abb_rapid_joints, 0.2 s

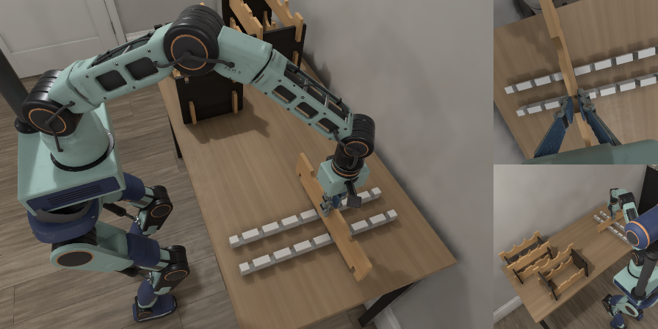R joints 25 56 -9 68 9 56 55, 575 -312 846, 0 0 -100, -100 0 0, 11. Torso joints 342. Base. Camera 205 -662 1642, 22 56 -80, 93 -36 1
MoveAbsJ [25.0,55.9,-8.7,68.0,8.7,56.5,55.4], vmax, fine, tool0;
g_MoveTo 11.2;
Set_torso [342.0];
Set_base [0.0,0.0,0.0];

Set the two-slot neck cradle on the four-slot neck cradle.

MoveAbsJ [24.4,51.4,-9.3,68.0,8.3,61.1,55.9], vmax, fine, tool0;
g_MoveTo 0.3;
Set_base [-0.2,0.0,0.0];
